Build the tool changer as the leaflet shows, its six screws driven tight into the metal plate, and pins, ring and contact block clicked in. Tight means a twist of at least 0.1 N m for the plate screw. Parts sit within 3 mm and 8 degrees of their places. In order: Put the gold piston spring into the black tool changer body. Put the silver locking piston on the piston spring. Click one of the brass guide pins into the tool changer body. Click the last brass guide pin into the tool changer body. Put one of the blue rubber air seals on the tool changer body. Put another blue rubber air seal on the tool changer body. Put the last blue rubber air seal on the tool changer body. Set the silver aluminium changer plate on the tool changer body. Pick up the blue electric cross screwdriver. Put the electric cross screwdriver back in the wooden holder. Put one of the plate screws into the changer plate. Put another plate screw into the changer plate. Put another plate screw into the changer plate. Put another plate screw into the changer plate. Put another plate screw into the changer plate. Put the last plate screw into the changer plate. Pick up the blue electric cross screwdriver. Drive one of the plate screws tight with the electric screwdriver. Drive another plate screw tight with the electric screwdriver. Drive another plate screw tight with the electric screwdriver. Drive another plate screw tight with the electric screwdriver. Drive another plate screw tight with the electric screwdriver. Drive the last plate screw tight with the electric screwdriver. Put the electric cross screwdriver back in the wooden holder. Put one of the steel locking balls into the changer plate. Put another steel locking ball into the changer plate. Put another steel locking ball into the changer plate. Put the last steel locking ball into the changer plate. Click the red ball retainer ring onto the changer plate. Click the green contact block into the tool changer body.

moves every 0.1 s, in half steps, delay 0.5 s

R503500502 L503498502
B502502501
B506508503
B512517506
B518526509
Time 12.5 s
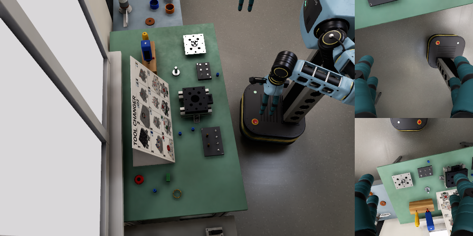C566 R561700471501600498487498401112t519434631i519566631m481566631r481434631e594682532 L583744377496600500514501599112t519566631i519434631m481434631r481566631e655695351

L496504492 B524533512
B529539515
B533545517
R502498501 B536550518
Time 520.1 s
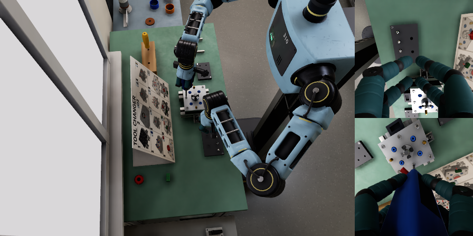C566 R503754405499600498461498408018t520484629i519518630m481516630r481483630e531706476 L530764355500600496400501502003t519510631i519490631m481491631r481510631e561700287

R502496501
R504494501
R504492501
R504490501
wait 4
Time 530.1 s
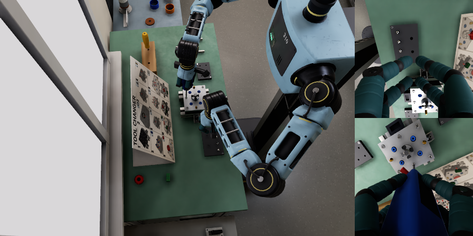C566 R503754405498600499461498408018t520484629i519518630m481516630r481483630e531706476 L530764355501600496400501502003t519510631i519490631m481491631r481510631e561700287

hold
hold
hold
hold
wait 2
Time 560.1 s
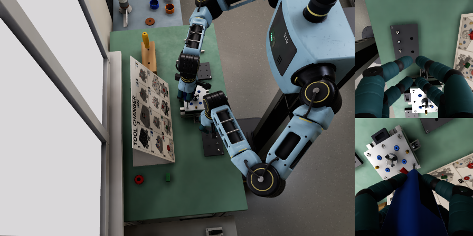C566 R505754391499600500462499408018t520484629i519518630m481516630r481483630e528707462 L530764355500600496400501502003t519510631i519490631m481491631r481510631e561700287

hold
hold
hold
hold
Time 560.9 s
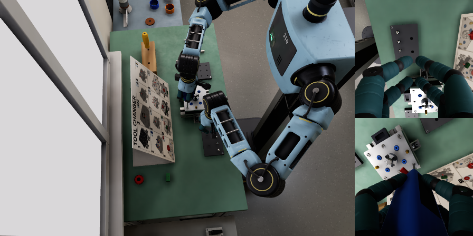C566 R504754391499600500462500408018t520484629i519518630m481516630r481483630e528707462 L530764355500600496400501502003t519510631i519490631m481491631r481510631e561700287

hold
hold
R500508503
hold
hold
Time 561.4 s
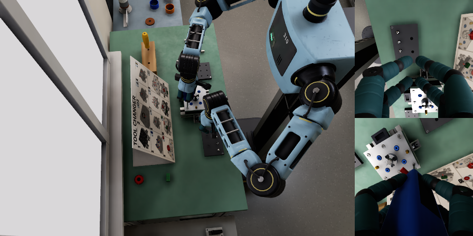C566 R505755391499600500462499408018t520484629i519518630m481516630r481483630e528707462 L530764355500600496400500502003t519510631i519490631m481491631r481510631e561700287

hold
hold
hold
hold
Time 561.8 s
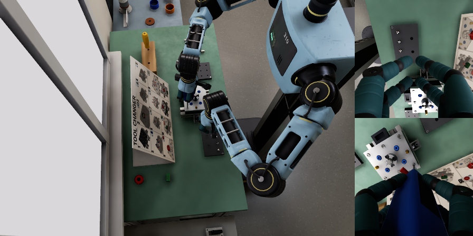C566 R505755391499600500462499408018t520484629i519518630m481516630r481483630e528707462 L530764355500600496400500502003t519510631i519490631m481491631r481510631e561700287

R503508502
hold
hold
hold
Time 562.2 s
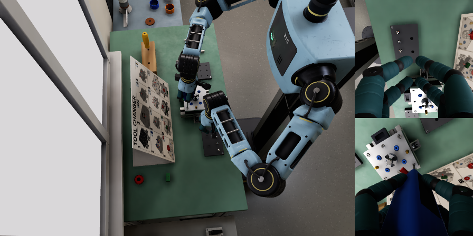C566 R504755391499600500462499408018t520484629i519518630m481516630r481483630e528707462 L530764355500600496400500502003t519510631i519490631m481491631r481510631e561700287

hold
R500508503
hold
hold
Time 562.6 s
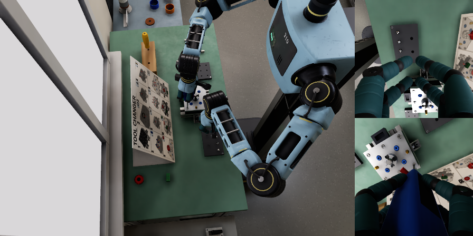C566 R505755391499600500462499408018t520484629i519518630m481516630r481483630e528707462 L530764355500600496400500502003t519510631i519490631m481491631r481510631e561700287

hold
R503508502
hold
hold
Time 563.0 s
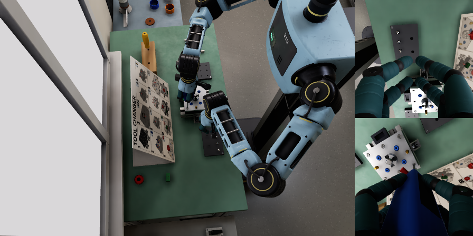C566 R505755391499600500462499408018t520484629i519518630m481516630r481483630e528707462 L530764355500600496400500502003t519510631i519490631m481491631r481510631e561700287

R500508503
hold
R500508503
hold
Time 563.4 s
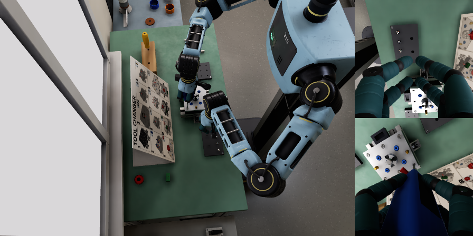C566 R505755391499600500462499408018t520484629i519518630m481516630r481483630e528707462 L530764355500600496400500502003t519510631i519490631m481491631r481510631e561700287

hold
R503508502
hold
hold
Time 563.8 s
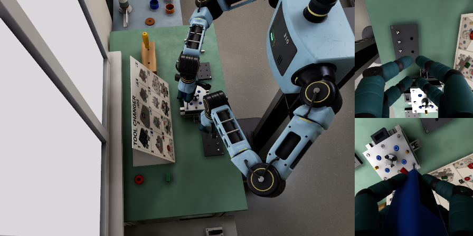C566 R505755391499600500462499408018t520484629i519518630m481516630r481483630e528707462 L530764355500600496400500502003t519510631i519490631m481491631r481510631e561700287

R500508503
hold
R500508503
hold
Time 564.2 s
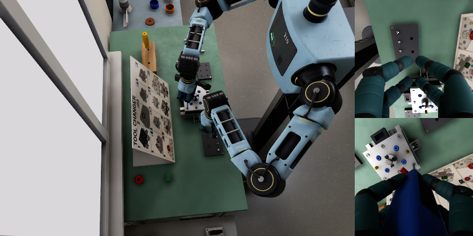C566 R505755391499600500462499408018t520484629i519518630m481516630r481483630e528707462 L530764355500600496400500502003t519510631i519490631m481491631r481510631e561700287

R502508504
hold
hold
R503508502
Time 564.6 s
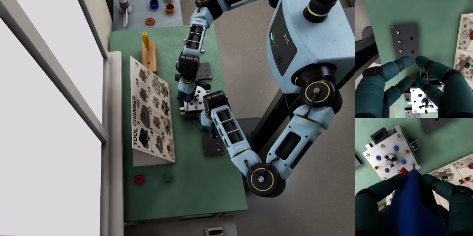C566 R505756391499600500462499408018t520484629i519518630m481516630r481483630e528707462 L530764355500600496400500502003t519510631i519490631m481491631r481510631e561700287

hold
R500508503
R500508503
hold
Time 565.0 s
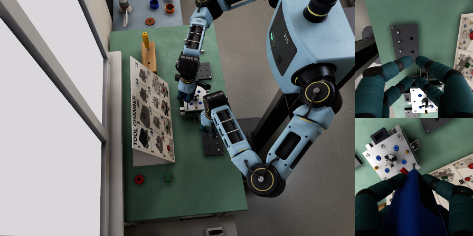C566 R505756391499600500462499408018t520484629i519518630m481516630r481483630e529707462 L530764355500600496400500502003t519510631i519490631m481491631r481510631e561700287

R502510504
hold
hold
hold
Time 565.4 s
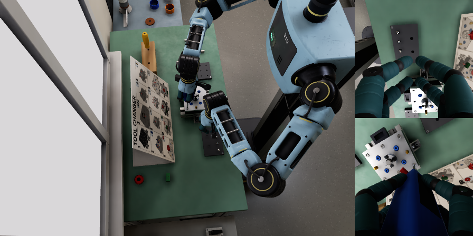C566 R505756391499600500463499407018t520484629i519518630m481517630r481483630e529707462 L530764355500600496400500502003t519510631i519490631m481491631r481510631e561700287

R500508503
hold
hold
R500506503
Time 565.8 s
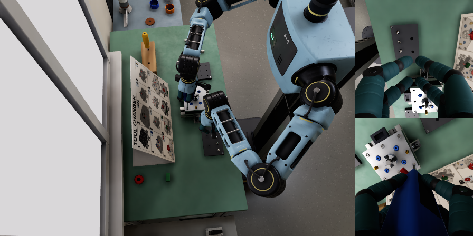C566 R505756391499600500463499407018t520484629i519518630m481517630r481483630e529707462 L530764355500600496400500502003t519510631i519490631m481491631r481510631e561700287

R502506504
hold
hold
hold
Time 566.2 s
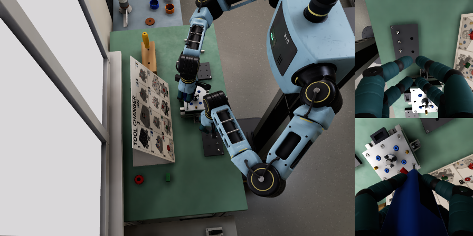C566 R505756391499600500462499407018t520484629i519518630m481517630r481483630e529707462 L530764355500600496400500502003t519510631i519490631m481491631r481510631e561700287

hold
R500508503
hold
hold
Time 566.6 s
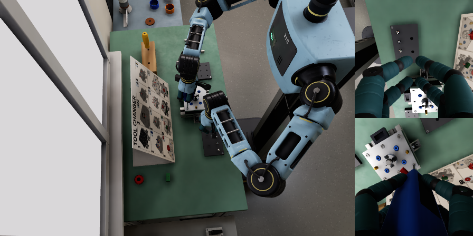C566 R505756391499600500462499407018t520484629i519518630m481517630r481483630e529707462 L530764355500600496400501502003t519510631i519490631m481491631r481510631e561700287

hold
R502508504
hold
hold
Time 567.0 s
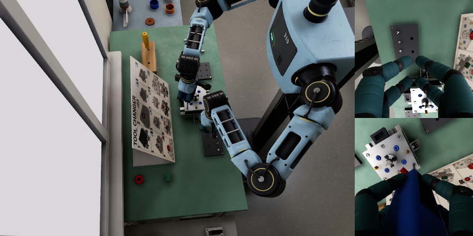C566 R505756391499600500462499407018t520484629i519518630m481516630r481483630e529707462 L530764355500600496400500502003t519510631i519490631m481491631r481510631e561700287

hold
hold
hold
hold
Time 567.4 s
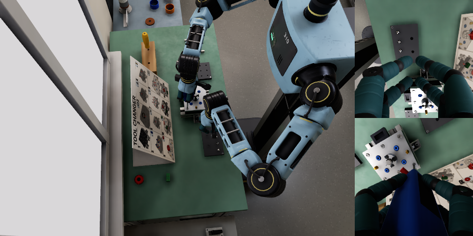C566 R505756391499600500462499407018t520484629i519518630m481516630r481483630e529707462 L530764355500600496400500502003t519510631i519490631m481491631r481510631e561700287

hold
hold
hold
R500510503
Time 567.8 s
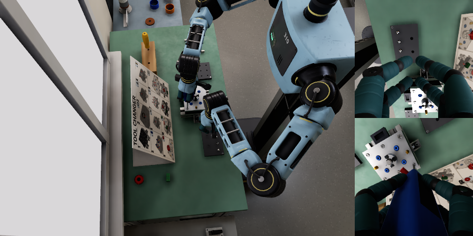C566 R505756391499600500462499407018t520484629i519518630m481516630r481483630e529707462 L530764355500600496400500502003t519510631i519490631m481491631r481510631e561700287

R500510503
hold
hold
hold
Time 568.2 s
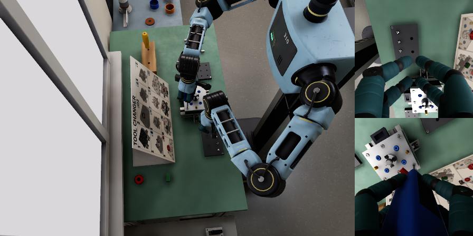C566 R505756391499600500463499407018t520484629i519518630m481516630r481483630e529707462 L530764355500600496400500502003t519510631i519490631m481491631r481510631e561700287

hold
hold
hold
R502498501500500500500
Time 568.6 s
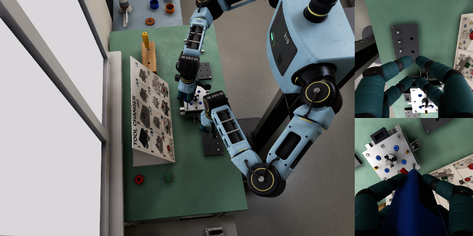C566 R505756391499600500463499407018t520484629i519518630m481516630r481483630e529707462 L530764355500600496400500502003t519510631i519490631m481491631r481510631e561700287

hold
hold
hold
hold
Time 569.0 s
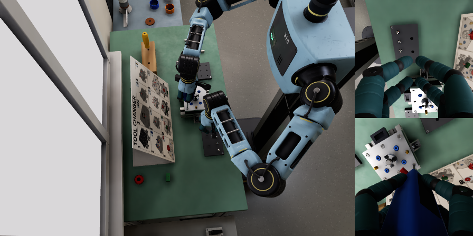C566 R505756391499600500463499407018t520484629i519518630m481517630r481483630e529707462 L530764355500600496400500502003t519510631i519490631m481491631r481510631e561700287

R503496502
R503496502
hold
hold
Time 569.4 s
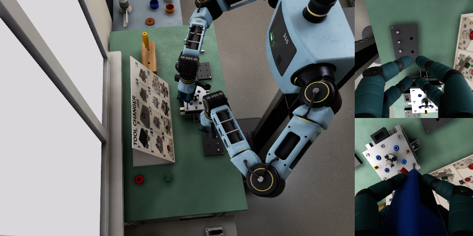C566 R504756391499600500463500407018t520484629i519518630m481516630r481483630e529707462 L530764355501600496400501502003t519510631i519490631m481491631r481510631e561700287

hold
hold
hold
hold
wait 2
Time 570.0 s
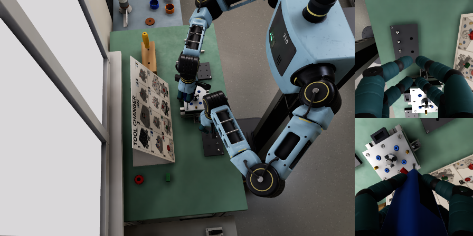C566 R505756391499600500463499407018t520484629i519518630m481517630r481483630e529707462 L530764355500600496400501502003t519510631i519490631m481491631r481510631e561700287

R503498502
R503500502
R503502502
R503506502
hold
R502504501
hold
hold
R503502502
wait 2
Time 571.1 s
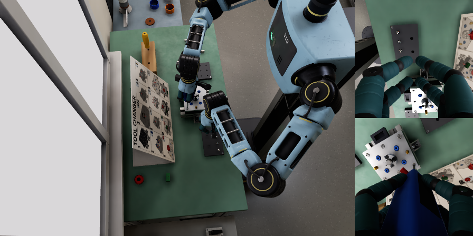C566 R505756391499600500463499407018t520484629i519518630m481517630r481483630e529707462 L530764355500600496400500502003t519510631i519490631m481491631r481510631e561700287

hold
hold
hold
hold
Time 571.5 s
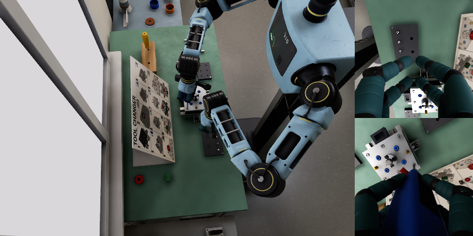C566 R505756391499600500463499407018t520484629i519518630m481517630r481483630e529707462 L530764355500600496400501502003t519510631i519490631m481491631r481510631e561700287

hold
hold
hold
hold
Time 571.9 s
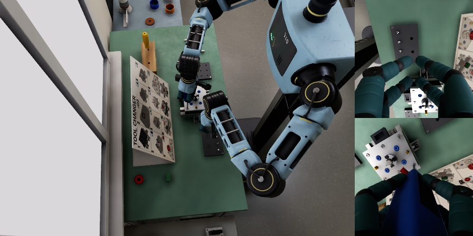C566 R505756391499600500463499407018t520484629i519518630m481517630r481483630e529707462 L530764355500600496400501502003t519510631i519490631m481491631r481510631e561700287

hold
hold
hold
hold
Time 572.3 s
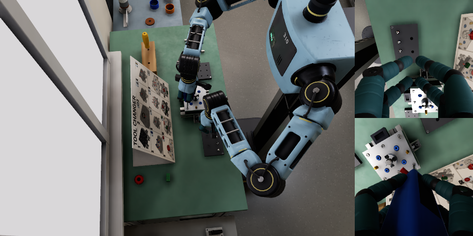C566 R505756391498600500463499407018t520484629i519518630m481517630r481483630e529707462 L530764355500600496400500502003t519510631i519490631m481491631r481510631e561700287

hold
hold
hold
hold
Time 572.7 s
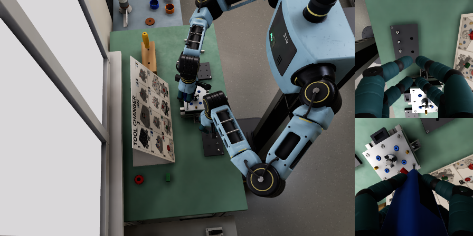C566 R505756391499600500463499407018t520484629i519518630m481517630r481483630e529707462 L530764355500600496400501502003t519510631i519490631m481491631r481510631e561700287

hold
hold
hold
hold
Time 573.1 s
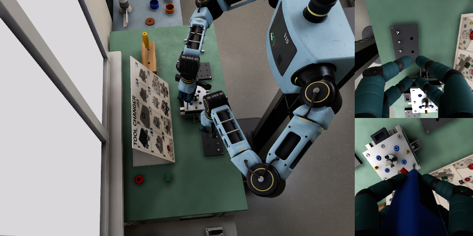C566 R505756391499600500463499407018t520484629i519518630m481517630r481483630e529708462 L530764355500600496400501502003t519510631i519490631m481491631r481510631e561700287

hold
hold
hold
hold
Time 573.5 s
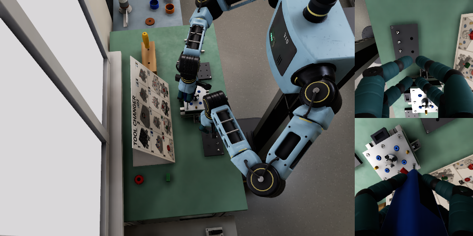C566 R505756391499600500463499407018t520484629i519518630m481517630r481483630e529707462 L530764355500600496400500502003t519510631i519490631m481491631r481510631e561700287

hold
hold
hold
hold
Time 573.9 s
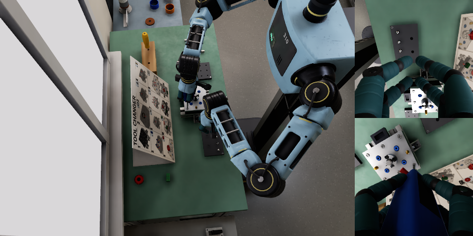C566 R505756391499600500463499407018t520484629i519518630m481517630r481483630e529707462 L530764355500600496400501502003t519510631i519490631m481491631r481510631e561700287

hold
hold
hold
hold
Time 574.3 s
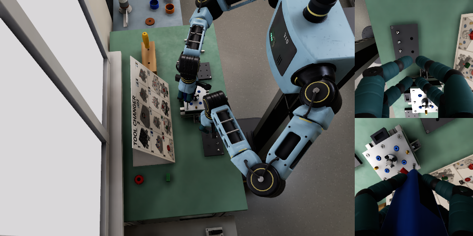C566 R505756391499600500463499407018t520484629i519518630m481517630r481483630e529707462 L530764355500600496400501502003t519510631i519490631m481491631r481510631e561700287

hold
hold
hold
hold
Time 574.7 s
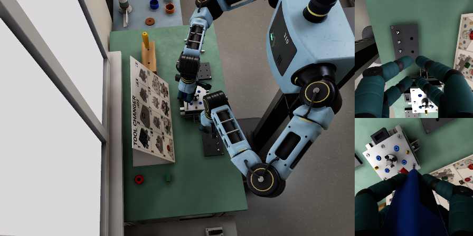C566 R505756391499600500463499407018t520484629i519518630m481517630r481483630e529708462 L530764355500600496400501502003t519510631i519490631m481491631r481510631e561700287

hold
hold
hold
hold
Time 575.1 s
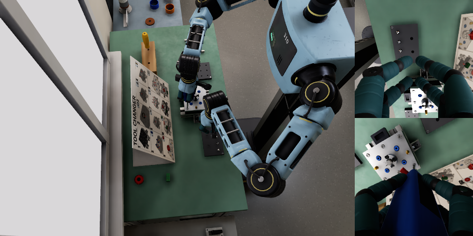C566 R505756391499600500463499407018t520484629i519518630m481517630r481483630e529707462 L530764355500600496400500502003t519510631i519490631m481491631r481510631e561700287

hold
hold
hold
hold
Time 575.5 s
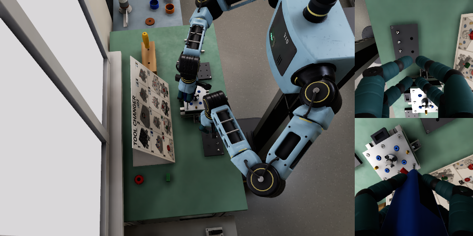C566 R505756391499600500463499407018t520484629i519518630m481517630r481483630e529707462 L530764355500600496400500502003t519510631i519490631m481491631r481510631e561700287

R500504503
hold
hold
hold
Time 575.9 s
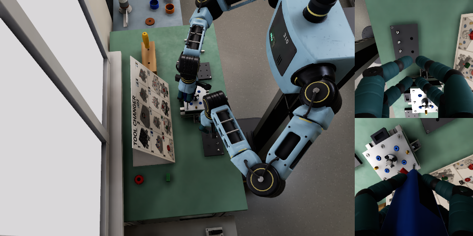C566 R505756391499600500463499407018t520484629i519518630m481517630r481483630e529707462 L530764355500600496400501502003t519510631i519490631m481491631r481510631e561700287

hold
hold
hold
hold
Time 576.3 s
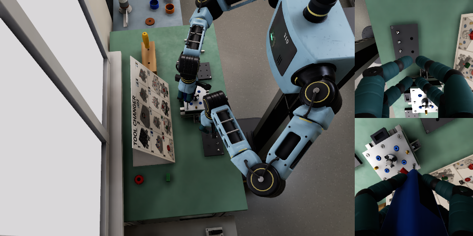C566 R505756391499600500463499407018t520484629i519518630m481517630r481483630e529707462 L530764355500600496400501502003t519510631i519490631m481491631r481510631e561700287

hold
hold
hold
hold
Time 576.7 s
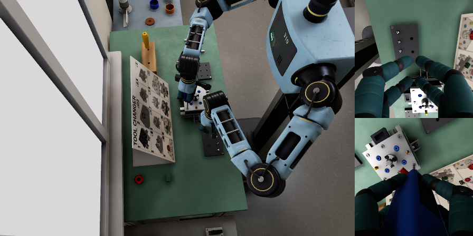C566 R505756391499600500463499407018t520484629i519518630m481517630r481483630e529707462 L530764355500600496400501502003t519510631i519490631m481491631r481510631e561700287

hold
hold
hold
hold
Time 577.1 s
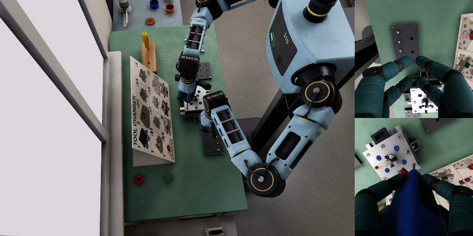C566 R505756391499600500463499407018t520484629i519518630m481517630r481483630e529707462 L530764355500600496400500502003t519510631i519490631m481491631r481510631e561700287

hold
hold
hold
hold
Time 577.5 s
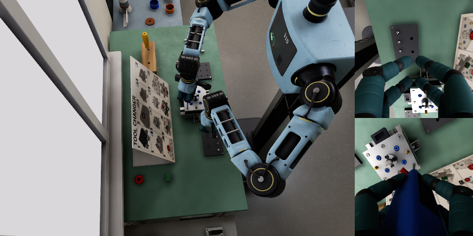C566 R505756391499600500463499407018t520484629i519518630m481517630r481483630e529707462 L530764355500600496400500502003t519510631i519490631m481491631r481510631e561700287

hold
hold
hold
hold
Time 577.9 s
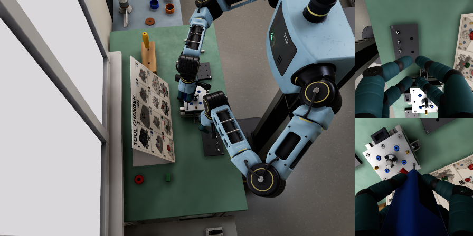C566 R505756391499600500463499407018t520484629i519518630m481517630r481483630e529707462 L530764355500600496400500502003t519510631i519490631m481491631r481510631e561700287

hold
hold
hold
hold
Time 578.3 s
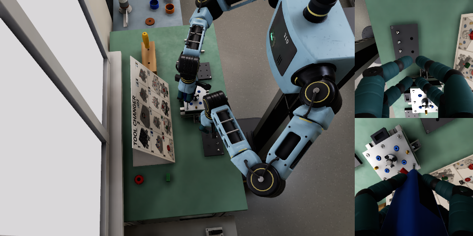C566 R505756391499600500463499407018t520484629i519518630m481517630r481483630e529707462 L530764355500600496400501502003t519510631i519490631m481491631r481510631e561700287

hold
hold
hold
hold
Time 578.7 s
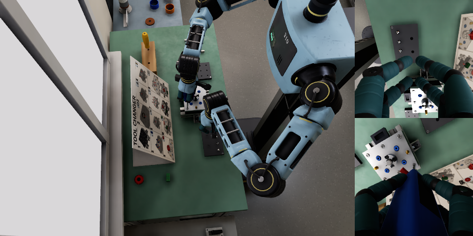C566 R505756391499600500463499407018t520484629i519518630m481517630r481483630e529707462 L530764355500600496400501502003t519510631i519490631m481491631r481510631e561700287

hold
hold
hold
hold
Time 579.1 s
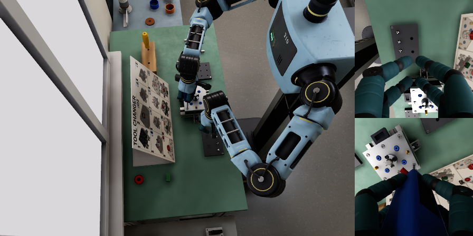C566 R505756391499600500463499407018t520484629i519518630m481517630r481483630e529707462 L530764355500600496400500502003t519510631i519490631m481491631r481510631e561700287

hold
hold
hold
hold
